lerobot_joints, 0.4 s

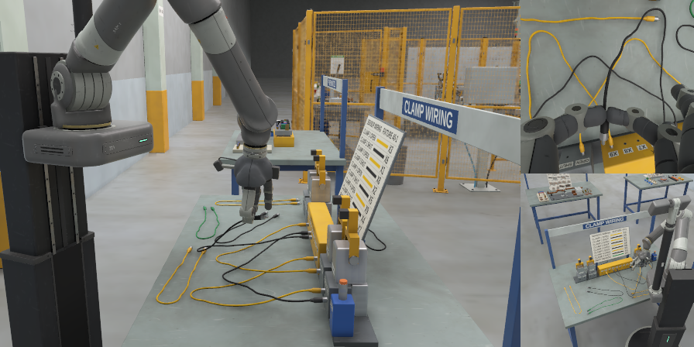R joints 20 46 41 123 -48 36 -64, 450 153 1016, -12 13 -98, -19 97 15, 0, tips 0 -13 158, 30 95 176, 0 8 160, -30 95 176. Torso joints 970. Base. Camera 933 -948 1409, -37 90 -22, 92 38 0
{"j1.pos": 20.2, "j2.pos": 45.7, "j3.pos": 40.5, "j4.pos": 122.5, "j5.pos": -48.0, "j6.pos": 36.0, "j7.pos": -63.6, "grip.pos": 0, "thumb_x.pos": 0.0, "thumb_y.pos": -13.3, "thumb_z.pos": 157.8, "index_x.pos": 30.3, "index_y.pos": 95.5, "index_z.pos": 175.6, "middle_x.pos": 0.0, "middle_y.pos": 7.9, "middle_z.pos": 160.0, "ring_x.pos": -30.3, "ring_y.pos": 95.3, "ring_z.pos": 175.8, "t1.pos": 970.1, "forward.pos": 0.0, "left.pos": 0.0, "turn_left.pos": 0.0}

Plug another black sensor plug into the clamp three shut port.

{"j1.pos": 23.6, "j2.pos": 56.5, "j3.pos": 37.9, "j4.pos": 109.2, "j5.pos": -53.4, "j6.pos": 41.8, "j7.pos": -83.6, "grip.pos": 0, "thumb_x.pos": 0.0, "thumb_y.pos": -8.8, "thumb_z.pos": 155.4, "index_x.pos": 30.3, "index_y.pos": 95.3, "index_z.pos": 175.7, "middle_x.pos": 0.0, "middle_y.pos": 0.8, "middle_z.pos": 155.7, "ring_x.pos": -30.3, "ring_y.pos": 95.3, "ring_z.pos": 175.8, "t1.pos": 970.1, "forward.pos": 0.0, "left.pos": 0.0, "turn_left.pos": 0.0}
